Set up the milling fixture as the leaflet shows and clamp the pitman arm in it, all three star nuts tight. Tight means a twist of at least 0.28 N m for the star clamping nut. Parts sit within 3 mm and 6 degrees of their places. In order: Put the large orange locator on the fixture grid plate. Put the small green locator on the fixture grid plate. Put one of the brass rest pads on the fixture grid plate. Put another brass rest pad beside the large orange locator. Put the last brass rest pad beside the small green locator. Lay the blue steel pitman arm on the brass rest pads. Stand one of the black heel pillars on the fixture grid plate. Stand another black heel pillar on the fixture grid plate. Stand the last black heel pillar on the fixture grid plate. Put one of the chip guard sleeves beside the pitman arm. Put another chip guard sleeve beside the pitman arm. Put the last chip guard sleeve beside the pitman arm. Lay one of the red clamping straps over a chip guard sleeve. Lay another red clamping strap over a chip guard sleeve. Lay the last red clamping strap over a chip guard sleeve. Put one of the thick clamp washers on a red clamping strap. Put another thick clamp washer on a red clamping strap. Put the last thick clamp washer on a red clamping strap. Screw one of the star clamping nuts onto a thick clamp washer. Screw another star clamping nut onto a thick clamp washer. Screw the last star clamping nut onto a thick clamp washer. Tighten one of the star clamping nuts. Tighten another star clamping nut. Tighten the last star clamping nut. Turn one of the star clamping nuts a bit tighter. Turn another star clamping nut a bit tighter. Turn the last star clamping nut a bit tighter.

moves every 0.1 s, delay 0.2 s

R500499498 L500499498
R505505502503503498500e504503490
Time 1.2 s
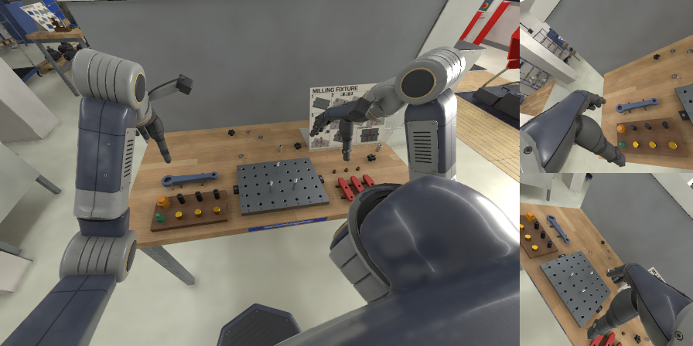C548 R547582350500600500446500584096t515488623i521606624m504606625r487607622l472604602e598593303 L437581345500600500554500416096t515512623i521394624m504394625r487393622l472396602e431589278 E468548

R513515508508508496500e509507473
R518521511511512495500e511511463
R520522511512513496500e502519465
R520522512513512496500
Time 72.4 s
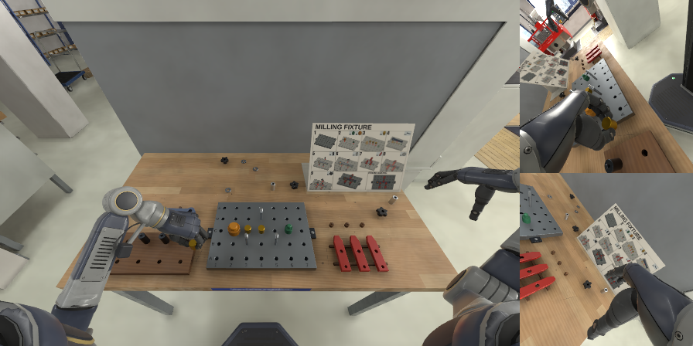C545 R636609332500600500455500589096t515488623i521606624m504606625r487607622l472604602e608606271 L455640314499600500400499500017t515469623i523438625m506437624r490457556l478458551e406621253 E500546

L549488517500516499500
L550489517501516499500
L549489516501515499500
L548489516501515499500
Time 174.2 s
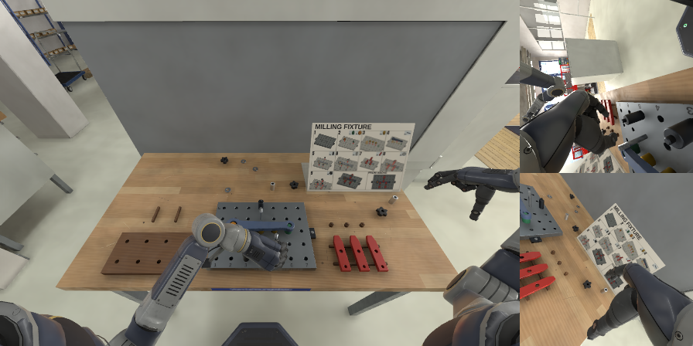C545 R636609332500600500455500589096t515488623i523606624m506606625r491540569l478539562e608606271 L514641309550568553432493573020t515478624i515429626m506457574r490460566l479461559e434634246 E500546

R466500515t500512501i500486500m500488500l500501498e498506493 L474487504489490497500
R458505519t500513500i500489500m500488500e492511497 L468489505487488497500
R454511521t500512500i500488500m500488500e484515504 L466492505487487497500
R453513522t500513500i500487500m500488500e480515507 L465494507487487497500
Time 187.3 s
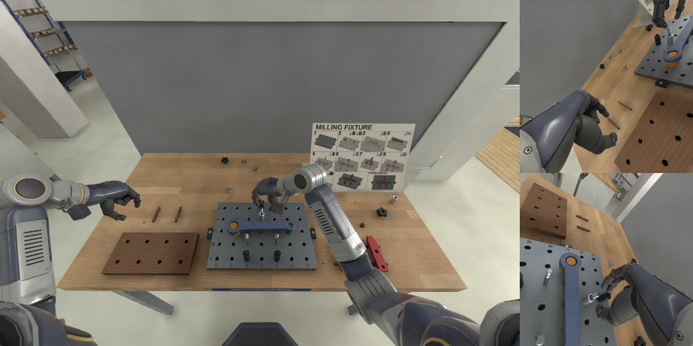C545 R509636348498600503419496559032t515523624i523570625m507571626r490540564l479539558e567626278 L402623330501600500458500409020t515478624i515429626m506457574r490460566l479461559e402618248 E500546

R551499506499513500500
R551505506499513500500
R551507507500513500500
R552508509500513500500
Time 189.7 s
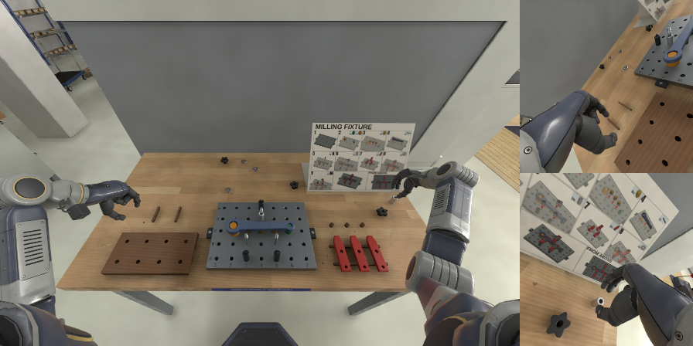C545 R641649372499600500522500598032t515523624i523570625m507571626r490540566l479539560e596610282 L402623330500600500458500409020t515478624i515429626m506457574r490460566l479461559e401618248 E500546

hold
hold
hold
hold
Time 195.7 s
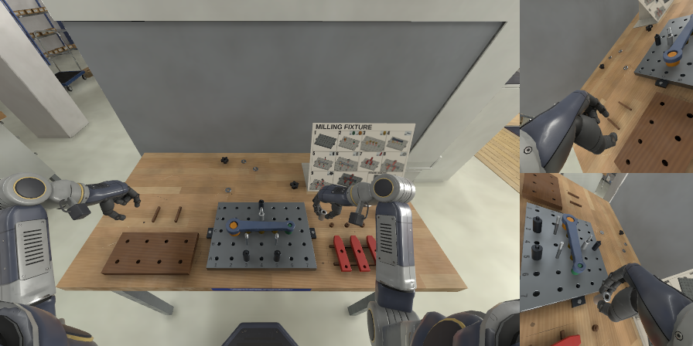C545 R549636335500600501421500561012t515533624i524559625m506560625r490543556l478542551e573631261 L402623330500600500458500409020t515478624i515429626m506457574r490460566l479461559e402618248 E500546

R451493481500483500500
R452493482500483501500m500492496
R456493483500485501500
R464497486500488500500
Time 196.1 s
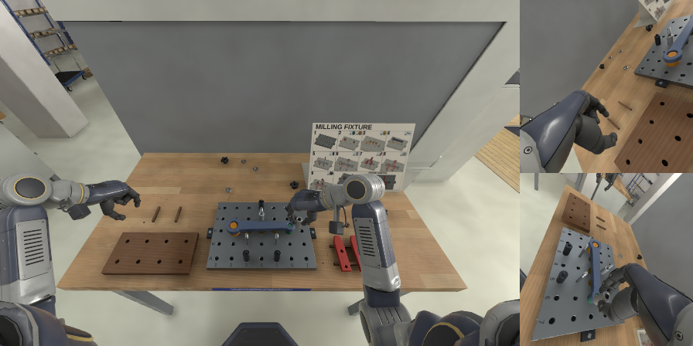C545 R527633327500600500408500539012t515533624i524559625m506560625r490543556l478542551e571631265 L402623330500600500458500409020t515478624i515429626m506457574r490460566l479461559e402618248 E500546

R475504489500491500500
R487507493500494501500
R495504496
hold
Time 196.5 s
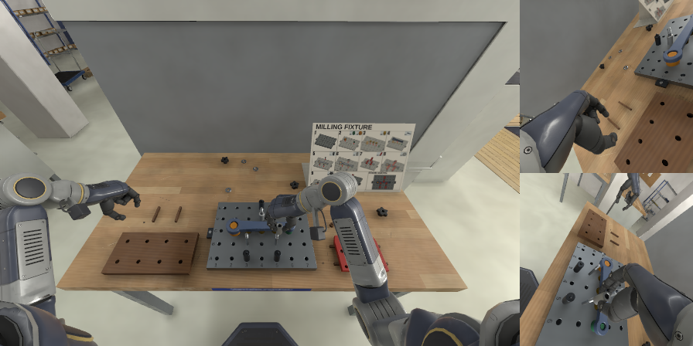C545 R515634322500600500403500525012t515533624i524559625m507560625r490543556l478542551e569630267 L402623330500600500458500409020t515478624i515429626m506457574r490460566l479461559e402618248 E500546

hold
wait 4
R502500499
hold
hold
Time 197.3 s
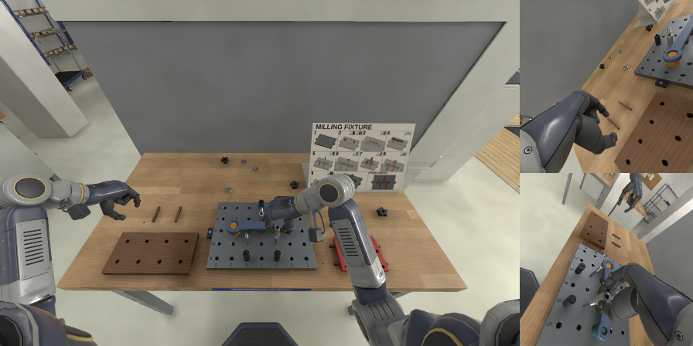C545 R515634322500600500403500525012t515533624i524559625m507560625r490543556l478542551e569631266 L402623330500600500458500409020t515478624i515429626m506457574r490460566l479461559e402618248 E500546

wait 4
R503499498501500501500
R504500497501500503500
R503501498
R502502500
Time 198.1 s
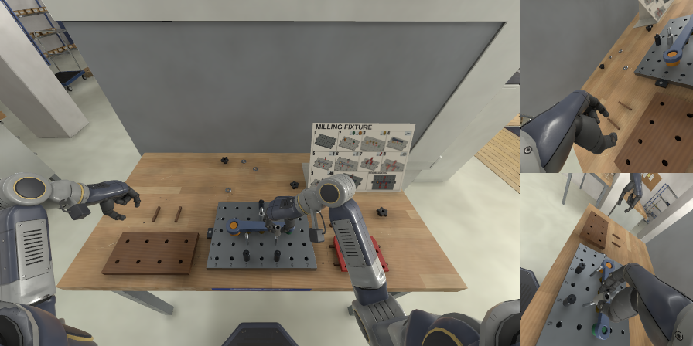C545 R516634322499600500403499525012t515533624i524559625m507560625r490543556l478542551e568631264 L402623330500600500458500409020t515478624i515429626m506457574r490460566l479461559e402618248 E500546

R501502500
R500503500t502514496m499491496
R500503500
R501503500
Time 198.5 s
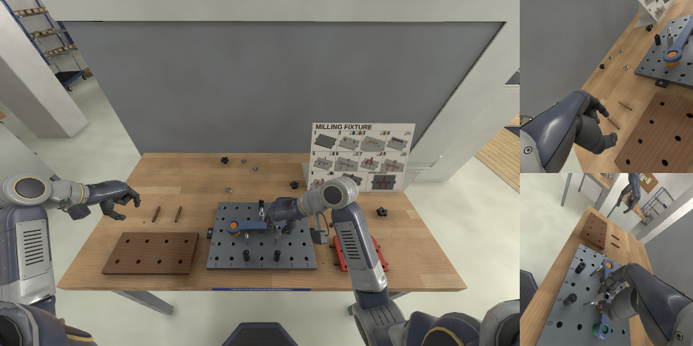C545 R516635322497600500403497525012t515533624i524559625m507560625r490543556l478542551e568632264 L402623330500600500458500409020t515478624i515429626m506457574r490460566l479461559e402618248 E500546

R501504500501500500500
R501505499
R501505499
R502505499
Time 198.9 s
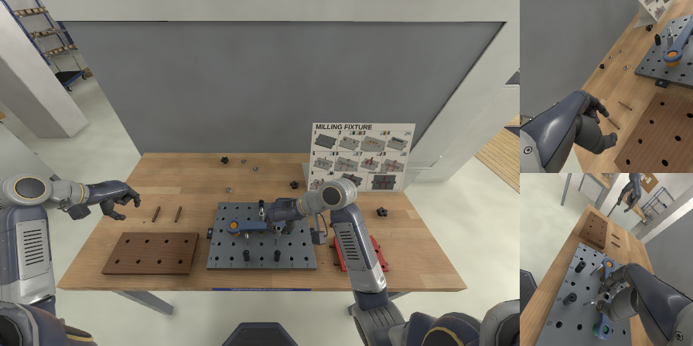C545 R516637322497600501403497525012t516532624i524559625m506559625r490543556l478542551e568632262 L402623330500600500458500409020t515478624i515429626m506457574r490460566l479461559e402618248 E500546

hold
hold
R501500499t500514495
hold
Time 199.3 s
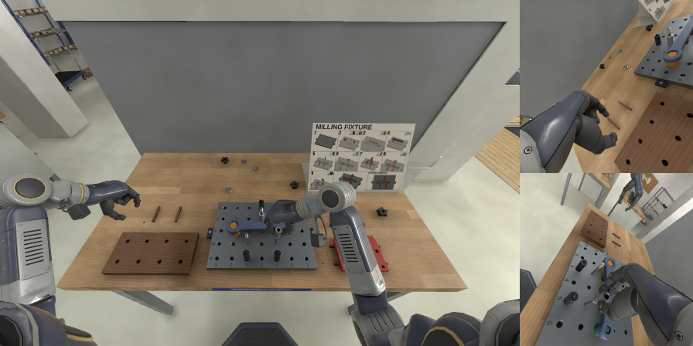C545 R516639322497600501403497525012t516533624i524559625m506559625r490543556l478542551e567632261 L402623330500600500458500409020t515478624i515429626m506457574r490460566l479461559e402618248 E500546

hold
hold
R502512499
R502524499
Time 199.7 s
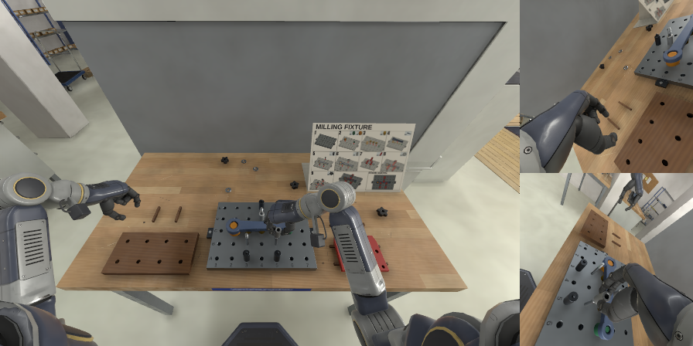C545 R516639322497600501403497525012t516533624i524559625m506560625r490543556l478542551e567632261 L402623330500600500458500409020t515478624i515429626m506457574r490460566l479461559e402618248 E500546

R501530498
R501529499t499513496
R502524499
R502518499
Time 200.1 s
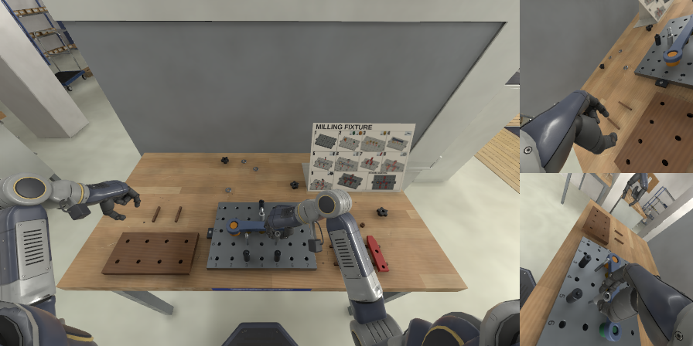C545 R516649322497600501403497525012t516533624i524559625m506560625r490543556l478542551e564634254 L402623330501600500458500409020t515478624i515429626m506457574r490460566l479461559e402618248 E500546

R502510499
hold
hold
hold
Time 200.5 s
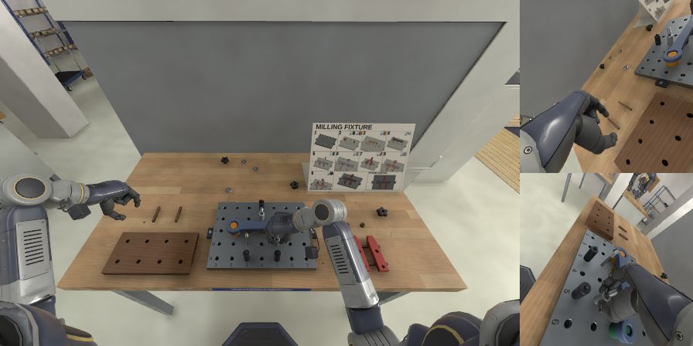C545 R516655322497600501403497525012t516533624i524559625m506560625r490543556l478542551e563635251 L402623330500600500458500409020t515478624i515429626m506457574r490460566l479461559e402618248 E500546

hold
R501500499t499507498i499497499m500495498
R501498499t499500500i500499500m500499500
Rt500499500i500502500m500502500
R501497499t500497500i500503500m500503500
R501497499t500496500i500504500m500503500
R501495499t500492500i500509500m500508500r500499502l500499501
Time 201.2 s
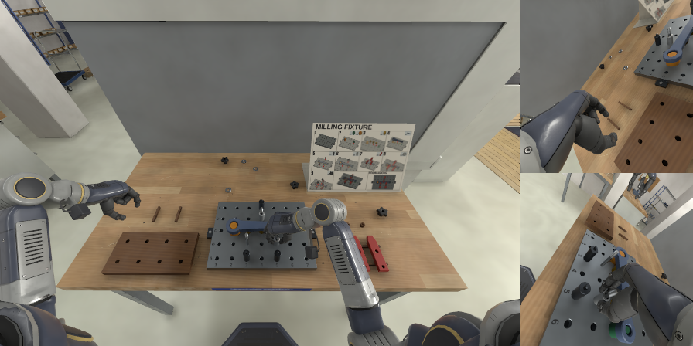C545 R516655322497600501403497525015t515531624i524561625m506562625r490543556l478542551e563635251 L402623330500600500458500409020t515478624i515429626m506457574r490460566l479461559e402618248 E500546

R501486499t500494500r500500504l500500503
R501475500500501500500r500499504l500499504
R505465499500506500500l501497504e511496516
R512460499499512500500r500497504l501498505e511496514
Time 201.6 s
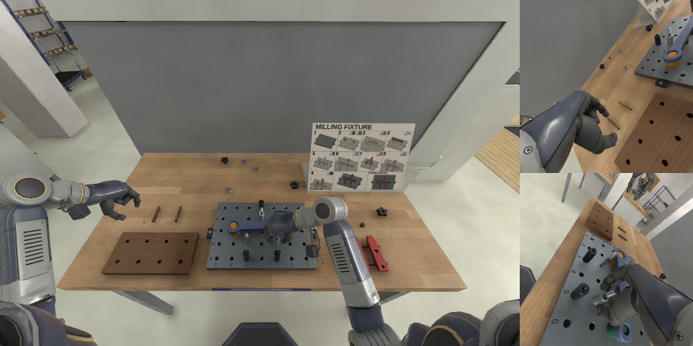C545 R516650322497600501403497525030t515524624i524570625m506570625r490543559l478541553e565634255 L402623330500600500458500409020t515478624i515429626m506457574r490460566l479461559e402618248 E500546

R525462497499515500500r500498504
R538468497499515500500r500499504
R546480498499515500500l500500501
R550492499499516500500r500500502
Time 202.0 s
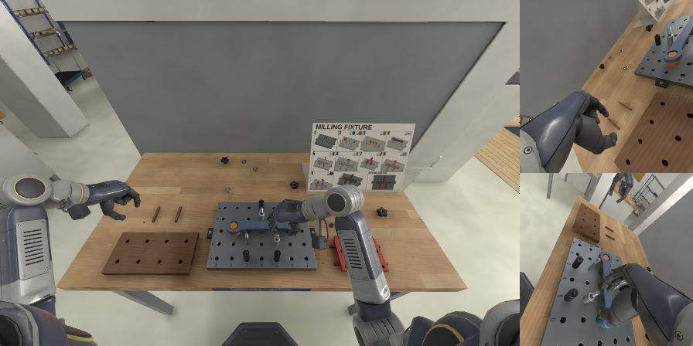C545 R524634322498600501409497542032t515524624i524570625m506571625r490540564l478539558e568633258 L402623330500600500458500409020t515478624i515429626m506457574r490460566l479461559e402618248 E500546

R553498499500516500500
R553500499500516499500l501500501
R552500499499516499500
R552499499499515499500
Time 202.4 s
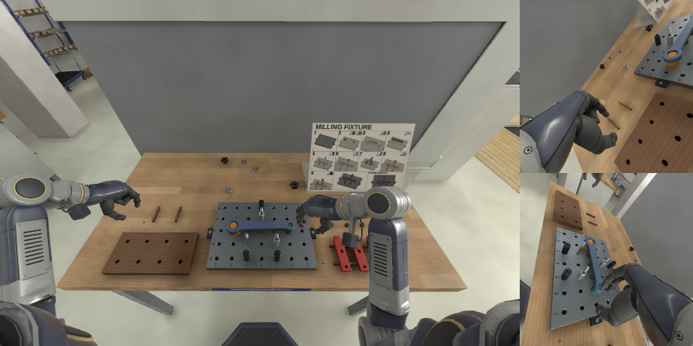C545 R545630322497600501422497563032t515524624i524570625m506570625r490540566l478539559e568634254 L402623330500600500458500409020t515478624i515429626m506457574r490460566l479461559e402618248 E500546

R552500499499515500500
R552501499499516500500
R552501498500516499500
R552501498500516499500
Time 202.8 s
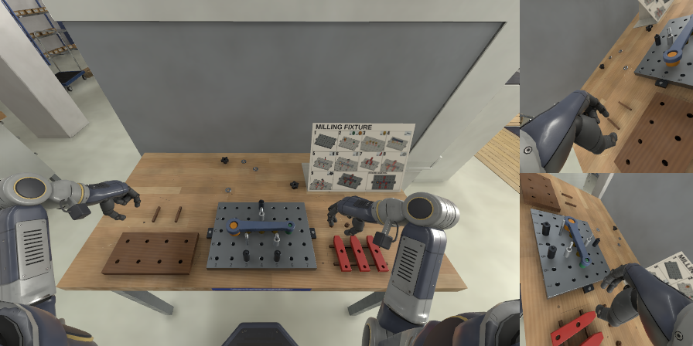C545 R568631322497600500439498579032t515524624i524570625m506571625r490540566l479539560e570633253 L402623330500600500458500409020t515478624i515429626m506457574r490460566l479461559e402618248 E500546

R552501497500516499500
R553500497500516499500e516496501
R552500499500515499500
R552501501500515499500
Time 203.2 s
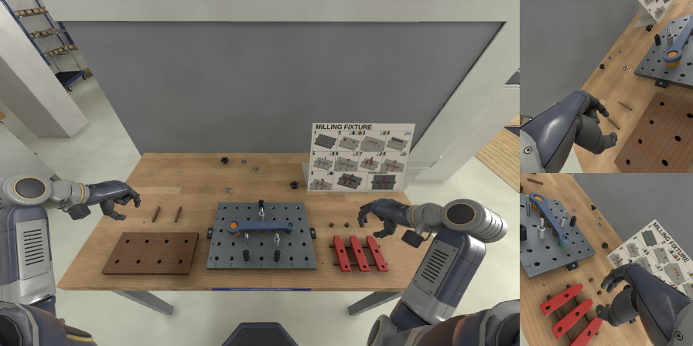C545 R591631322498600501460499592032t515524624i524570625m506570625r490540566l479539560e575632254 L402623330500600500458500409020t515478624i515429626m506457574r490460566l479461559e402618248 E500546

R553501501500515499500
R550501500499514499500
R531500499500508499500
hold
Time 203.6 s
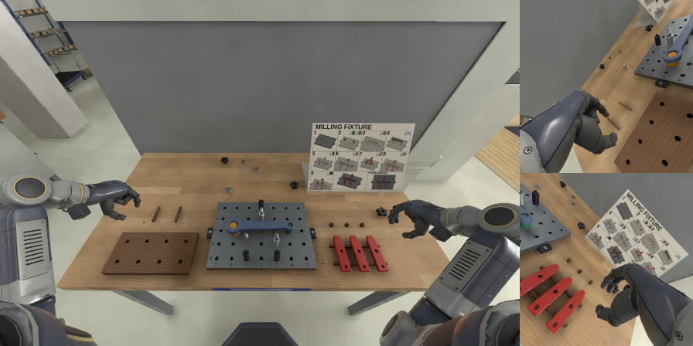C545 R614632323499600500482500598032t515524624i524570625m506571625r490540566l479539560e583629256 L402623330500600500458500409020t515478624i515429626m506457574r490460566l479461559e402618248 E500546

R500499499
hold
R499500499500500500500
hold
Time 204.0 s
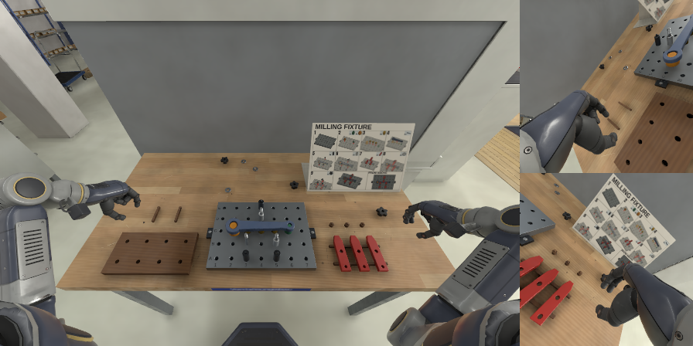C545 R619631323500600501486499599032t515524624i524570625m506571625r490540566l479539560e584628257 L402623330500600500458500409020t515478624i515429626m506457574r490460566l479461559e402618248 E500546

hold
R499500499
hold
R499500499
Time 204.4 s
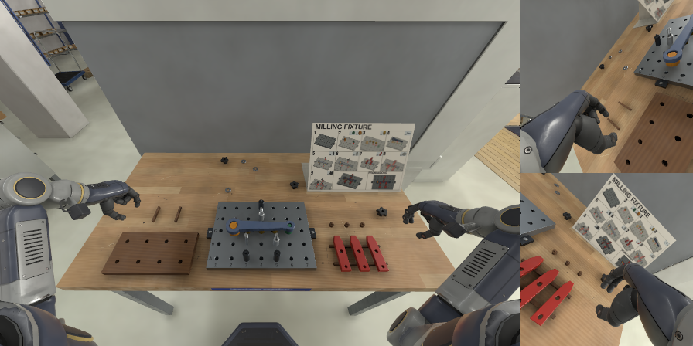C545 R619632323500600500486500599032t515524624i524570625m506571625r490540566l479539560e584629257 L402623330500600500458500409020t515478624i515429626m506457574r490460566l479461559e402618248 E500546

hold
hold
B500499501
B498495503
B496491506
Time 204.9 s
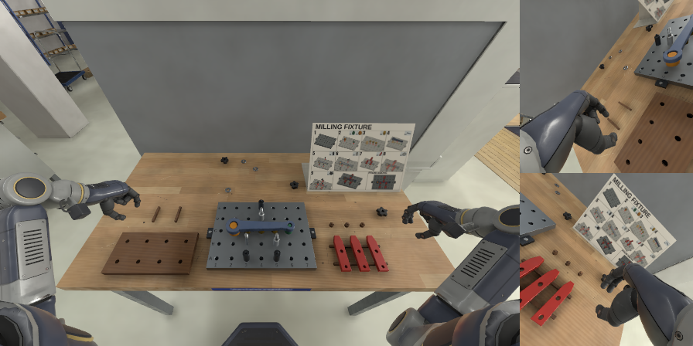C545 R619632323500600500486500599032t515524624i524570625m506571625r490540566l479539560e584629257 L402623330500600500458500409020t515478624i515429626m506457574r490460566l479461559e402618248 E500546

B494486509
B492480513
B489475516
B487471519
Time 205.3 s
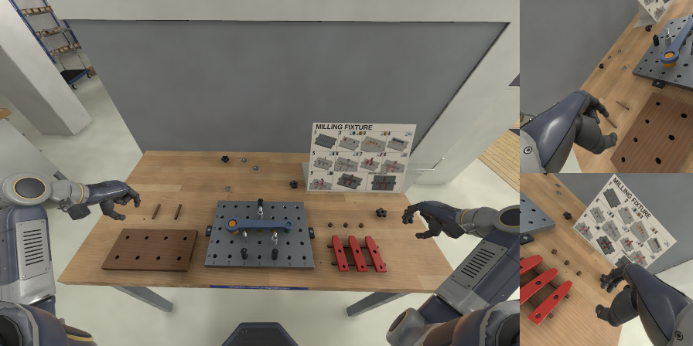C545 R619632323500600500486500599032t515524624i524570625m506571625r490540566l479539560e584629256 L402623330501600500458500409020t515478624i515429626m506457574r490460566l479461559e403618248 E500546

B486467522
B485463526
B483459528
B481454530
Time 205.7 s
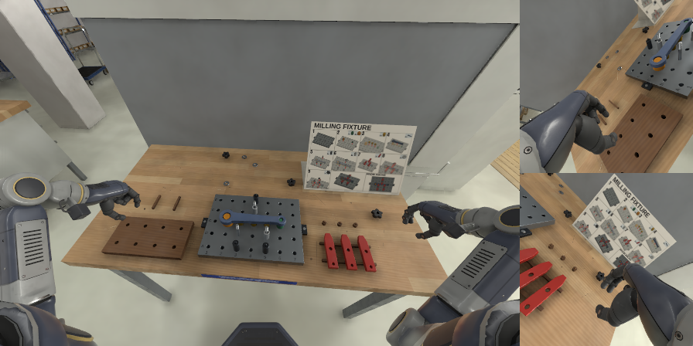C545 R619632323500600500486500599032t515524624i524570625m506571625r490540566l479539560e584629257 L402623330501600500458500409020t515478624i515429626m506457574r490460566l479461559e402618248 E500546

B480450533
B479447535
B477445537
B476442539
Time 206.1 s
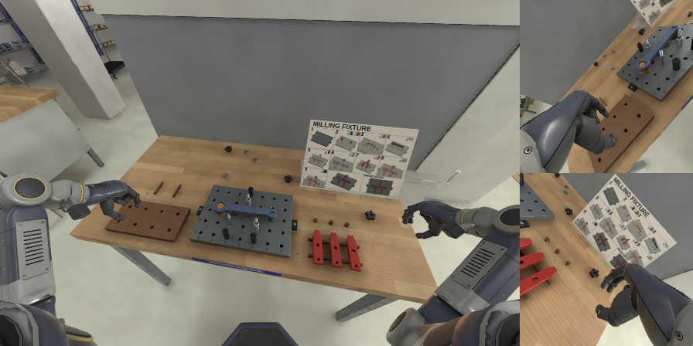C545 R619632323500600500486500599032t515524624i524570625m506571625r490540566l479539560e584629257 L402623330500600500458500409020t515478624i515429626m506457574r490460566l479461559e402618248 E500546

B476439541
B475436542
B474435543
B474434544
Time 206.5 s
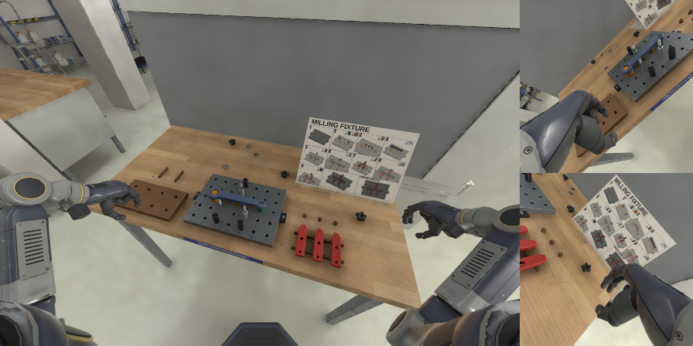C545 R619632323500600500486500599032t515524624i524570625m506571625r490540566l479539560e584629257 L402623330501600500458500409020t515478624i515429626m506457574r490460566l479461559e402618248 E500546

B474432545
B473431545
B473432546
B473432546
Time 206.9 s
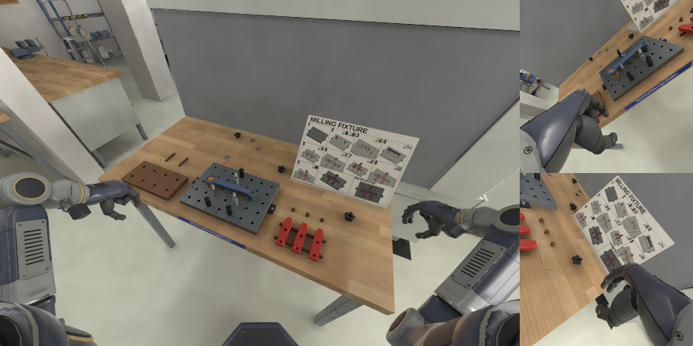C545 R619632323500600500486500599032t515524624i524570625m506571625r490540566l479539560e584629257 L402623330501600500458500409020t515478624i515429626m506457574r490460566l479461559e402618248 E500546

B473432545
B473432544
B474434544
B475435543
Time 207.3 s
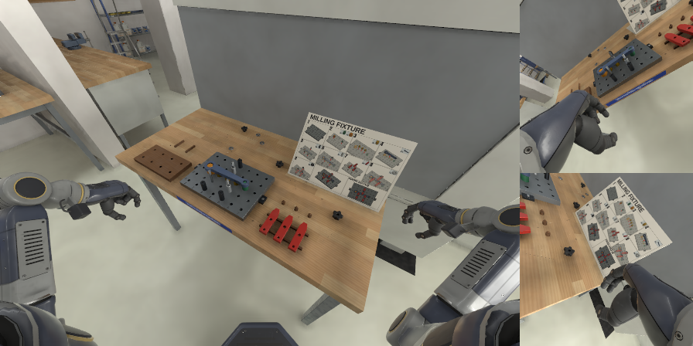C545 R619632323500600500486500599032t515524624i524570625m506571625r490540566l479539560e584629257 L402623330500600500458500409020t515478624i515429626m506457574r490460566l479461559e402618249 E500546

B475437542
B476440540
B477443539
B478445537
